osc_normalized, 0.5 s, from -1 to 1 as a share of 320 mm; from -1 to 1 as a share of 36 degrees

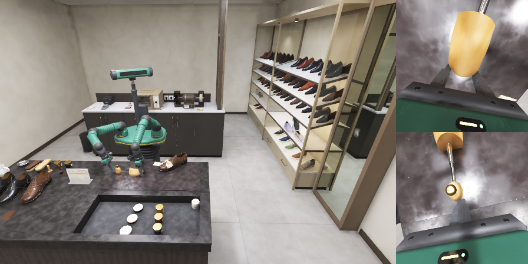R 591 -89 984, 0 32 -95, 100 0 0, 0. L 594 177 973, 0 13 -99, -100 0 0, 58. Base. Camera 2011 717 2045, -90 -3 -43, -3 100 0

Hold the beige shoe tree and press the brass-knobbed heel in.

[-0.004, 0.017, -0.002, 0.000, 0.000, 0.000, 1.00, 0.000, 0.000, 0.000, 0.000, 0.000, 0.000, 0.02, 0.000, 0.000, 0.000]
